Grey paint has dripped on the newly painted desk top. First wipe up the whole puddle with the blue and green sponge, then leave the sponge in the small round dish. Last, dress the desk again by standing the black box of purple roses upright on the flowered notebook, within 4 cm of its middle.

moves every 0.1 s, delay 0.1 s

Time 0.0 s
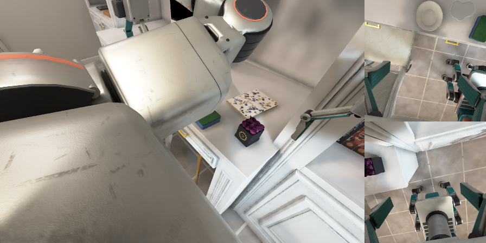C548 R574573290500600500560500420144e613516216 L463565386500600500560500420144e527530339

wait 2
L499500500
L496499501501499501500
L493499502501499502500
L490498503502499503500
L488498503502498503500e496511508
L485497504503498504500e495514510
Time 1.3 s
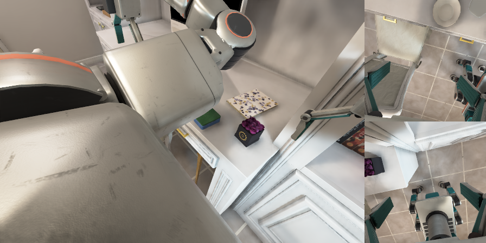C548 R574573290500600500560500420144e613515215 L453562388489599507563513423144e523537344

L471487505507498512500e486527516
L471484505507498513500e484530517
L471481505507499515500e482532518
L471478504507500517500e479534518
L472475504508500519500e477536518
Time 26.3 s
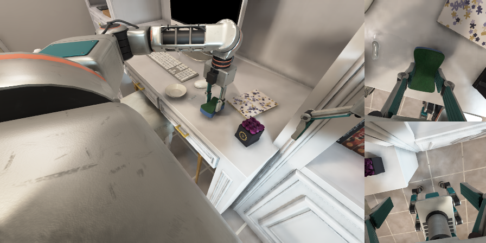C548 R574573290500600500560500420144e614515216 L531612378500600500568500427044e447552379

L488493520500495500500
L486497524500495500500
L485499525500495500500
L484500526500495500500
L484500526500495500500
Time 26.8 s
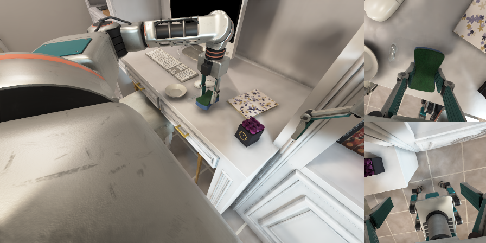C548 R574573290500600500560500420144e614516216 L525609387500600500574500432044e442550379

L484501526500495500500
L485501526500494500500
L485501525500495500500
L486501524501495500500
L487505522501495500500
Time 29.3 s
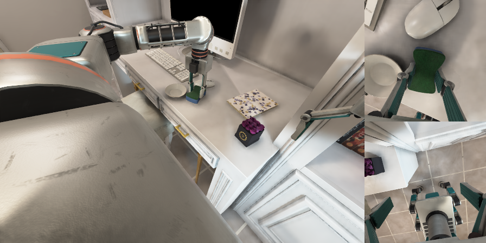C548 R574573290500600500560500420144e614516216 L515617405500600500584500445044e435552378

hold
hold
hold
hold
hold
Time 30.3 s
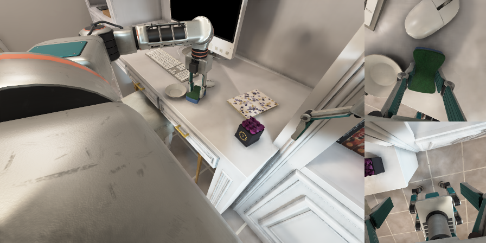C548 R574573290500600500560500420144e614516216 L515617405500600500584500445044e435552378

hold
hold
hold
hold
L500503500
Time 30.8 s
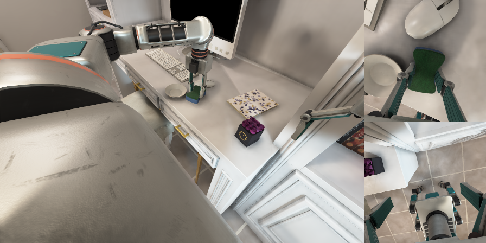C548 R574573290500600500560500420144e614516216 L515617405500600500584500445044e435552378

hold
hold
hold
hold
hold
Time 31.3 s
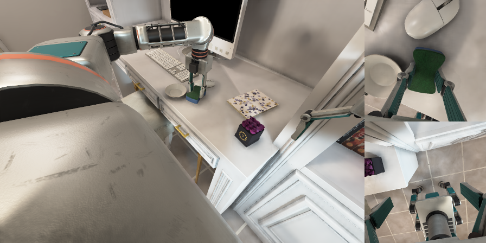C547 R574573290500600500560500420144e614516216 L515617405500600500584500445044e435552378

hold
hold
hold
hold
hold
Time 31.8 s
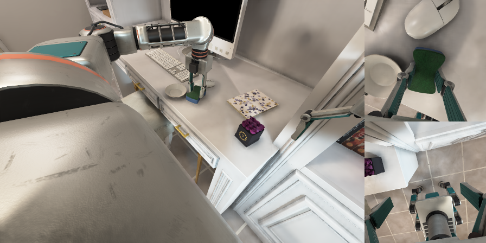C547 R574573290500600500560500420144e614516216 L515617405500600500584500445044e436552378

hold
hold
hold
hold
hold
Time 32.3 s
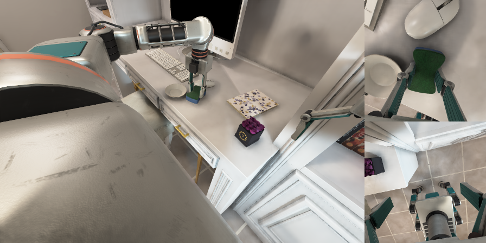C547 R574573290500600500560500420144e614516216 L515617405500600500584500445044e436552378

hold
hold
hold
hold
L500502499
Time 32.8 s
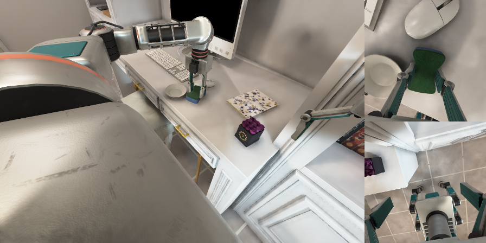C547 R574573290500600500560500420144e614516216 L515617405500600500584500445044e436552378

hold
hold
L500502498
hold
L500501497500501500500
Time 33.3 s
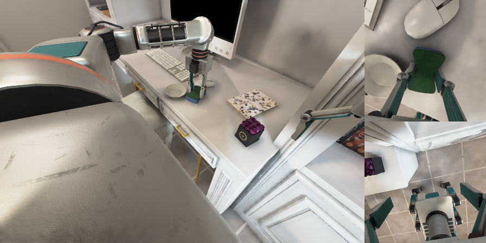C548 R574573290500600500560500420144e614516216 L515617404500600500584500445044e435552378

L501502496
L501502496
L501502495500501500500
L502502495
L502502494
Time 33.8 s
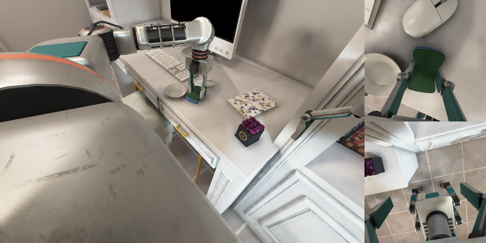C548 R574573290500600500560500420144e614516216 L516617403500600501583500444044e435552377

L502502494499501500500
L502502493499502500500
L502502493
L502502492500502500500
L502502492500502500500
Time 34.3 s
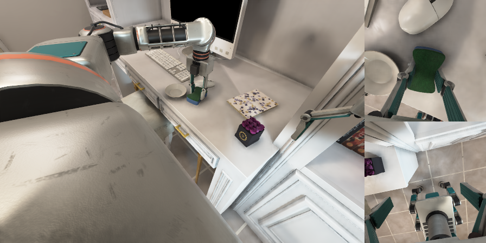C548 R574573290500600500560500420144e614516216 L516617401500600500582500443044e435552377

L502502492
L503502492499502500500
L503502492499502500500
L503502491499502500500
L503502491499502500500
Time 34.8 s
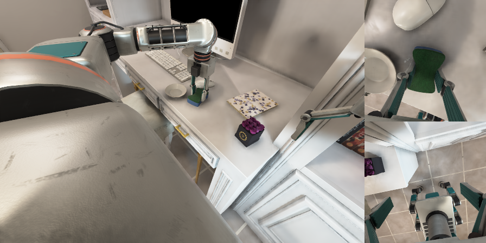C548 R574573290500600500560500420144e614516216 L517617399500600501580500441044e435552377

L504502491499502500500
L504502491499502500500
L504502491499502500500
L504502491500502500500
L504502491500502500500
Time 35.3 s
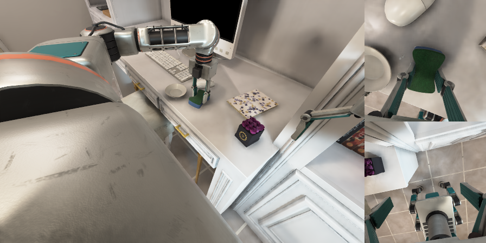C548 R574573290500600500560500420144e614516216 L519617395500600500579500439044e436553378

L505502492500502500500
L505502492499502500500
L505502492499503500500
L505502491
L506502491499503500500
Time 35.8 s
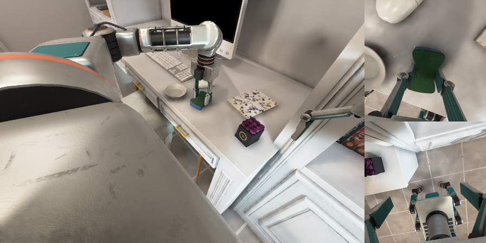C548 R574573290500600500560500420144e614516216 L520617393500600501577500437044e437553378

L506502491
L506502491499502500500
L506501491500502500500
L506502492500502500500
L505502492500502500500
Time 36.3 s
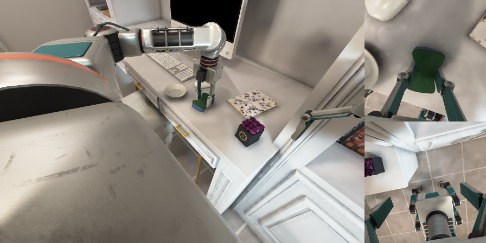C548 R574573290500600500560500420144e614516216 L523617389500600501575500434044e439553378

L505502492499502500500
L505501492499503500500
L506501492
L506502492499502500500
L506502492499502500500
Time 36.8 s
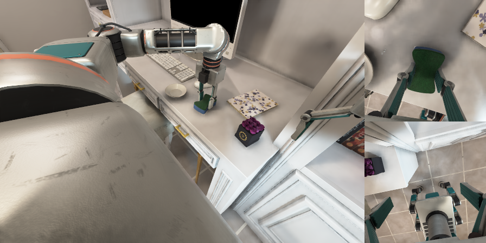C548 R574573290500600500560500420144e614516216 L525617387500600501573501432044e441553378

L505502492
L505501492500502500500
L505501492500502500500
L505501493
L504502493499502500500
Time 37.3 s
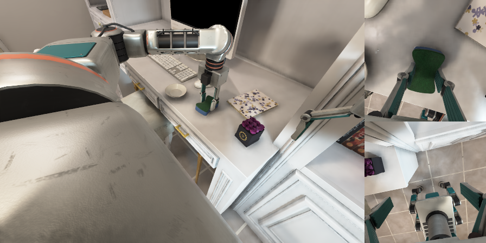C548 R574573290500600500560500420144e614516216 L527617384500600501571501430044e443553378

L504502494
L504501494499502500500
L504501494
L504501494
L504502494500501499500
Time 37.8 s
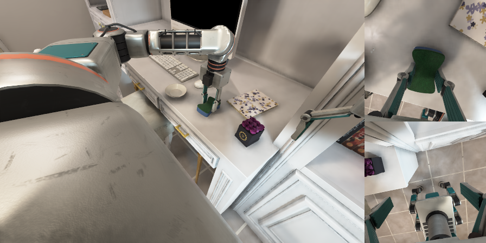C548 R574573290500600500560500420144e614516216 L528617382499600500570501428044e444554379

L503501495500502499500
L503501495
L503501496
L503502496499501500500
hold
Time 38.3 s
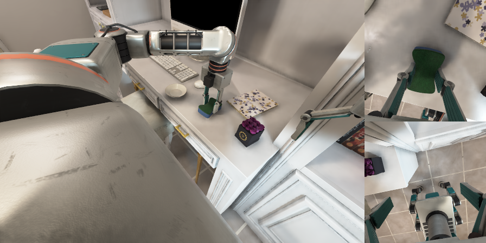C548 R574573290500600500560500420144e614516216 L530617380500600501569501427044e445554379

L502501497
hold
hold
L501502498
hold
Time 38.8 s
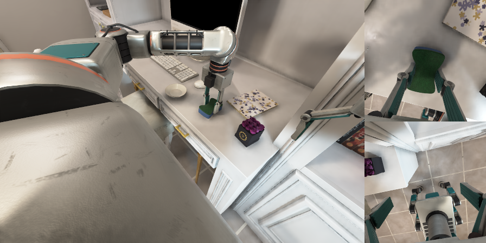C548 R574573290500600500560500420144e614516216 L530617380500600500568500427044e446554379

hold
L501500498
L501499499500499500500
L501495499500498500500
L501492499500496500500
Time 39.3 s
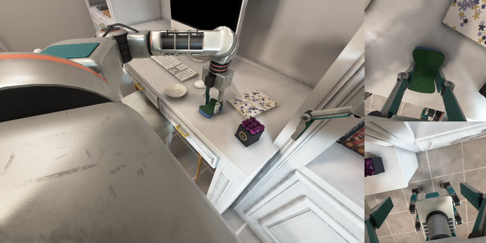C548 R574573290500600500560500420144e614516216 L530617380500600501569501427044e446554379

L500488499499495500500
L499485501499493500500
L496483504499492500500
L493483507500491500500
L489488511500490500500
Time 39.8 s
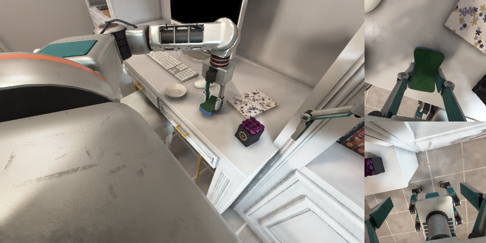C548 R574573290500600500560500420144e614515216 L530611380500600500575500434044e446551379

L486492514500489500500
L484497518500489500500
L483499519500489500500
L483500520500488500500
L483500520500488500500
